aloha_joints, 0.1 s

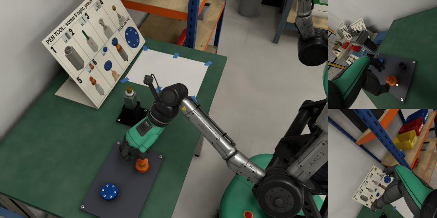R joints 31 -13 -18 130 -11 -93 93, 507 -30 448, 61 74 -29, 70 -67 -24, 96, tips 15 -12 123, 21 106 124, 4 106 125, -13 107 122, -28 104 102. L joints 5 34 4 108 0 -98 68, 431 454 104, 0 -1 -100, -35 -94 1, 45, tips 15 -17 124, 23 -78 125, 6 -78 125, -10 -40 65, -21 -39 59. Torso joints 346. Base. Camera 108 764 841, 38 -50 -78, -79 -61 0
[0.093, 0.595, 0.065, 1.880, 0.008, -1.712, 1.184, 0.47, 0.015, -0.017, 0.124, 0.023, -0.078, 0.125, 0.006, -0.078, 0.125, -0.010, -0.040, 0.065, -0.021, -0.039, 0.059, 0.540, -0.230, -0.316, 2.263, -0.183, -1.627, 1.615, 1.00, 0.015, -0.012, 0.123, 0.021, 0.106, 0.124, 0.004, 0.106, 0.125, -0.013, 0.107, 0.122, -0.028, 0.104, 0.102, 0.346, 0.000, 0.000, 0.000]

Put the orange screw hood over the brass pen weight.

[0.066, 0.586, 0.060, 1.857, -0.011, -1.674, 1.199, 0.52, 0.015, -0.014, 0.124, 0.023, -0.079, 0.126, 0.006, -0.079, 0.125, -0.010, -0.040, 0.066, -0.021, -0.039, 0.060, 0.540, -0.230, -0.316, 2.263, -0.184, -1.627, 1.615, 1.00, 0.015, -0.012, 0.123, 0.021, 0.106, 0.124, 0.004, 0.106, 0.125, -0.013, 0.107, 0.122, -0.028, 0.104, 0.102, 0.346, 0.000, 0.000, 0.000]
